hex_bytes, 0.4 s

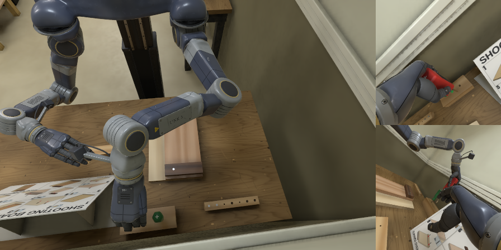R -334 634 216, 59 77 -26, 70 -64 -31, 75, tips 15 1 124, 21 92 125, 4 92 125, -13 92 122, -28 94 108. L -140 552 42, -4 100 -1, 3 2 100, 31, tips 32 -24 123, 18 -73 126, 4 -67 124, -12 -61 121, -27 -85 110. Base. Camera 819, 2 89 46, 100 -2 0

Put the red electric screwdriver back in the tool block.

7FE7FC7FD8008008003728008008008008008008008008008008008008008008008D26AF9338117F6699D6D80E8008008008008008008008007FF8077F4800800800800800800
